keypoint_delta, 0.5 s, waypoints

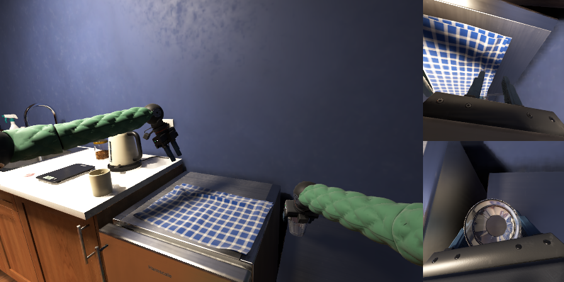R 321 517 740, 10 82 56, 99 0 -17, 82. L -171 281 897, 38 92 6, 42 -23 88, 38. Camera 591, -1 24 97, 100 4 0

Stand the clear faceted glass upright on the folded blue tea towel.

R478374486536500493463501505 L500500500
